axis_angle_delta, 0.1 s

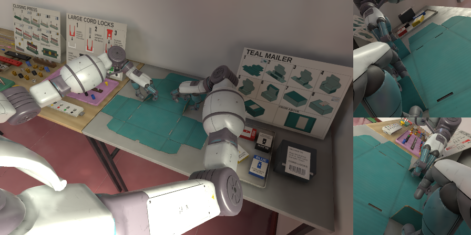R 757 -125 847, 1 23 -97, 2 97 23, 35, tips 23 20 139, 23 96 142, 8 54 93. L 749 67 823, -1 -24 -97, 2 97 -24, 35, tips 23 -20 139, 23 -96 142, 8 -54 93. Base. Camera 109 -414 1548, 59 30 -74, 42 -90 -3

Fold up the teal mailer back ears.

right position: 0.0 0.0 0.0; thumb: 0.0 0.0 0.0; index: 0.0 0.0 0.0; middle: 0.1 0.0 0.0
left position: 0.0 0.2 -0.1; rotation: 0.72 0.69 0.05 0.2; gripper: 3.5; thumb: 0.0 0.0 0.0; middle: 0.0 0.0 0.1
base: 0.0 0.0 0.0
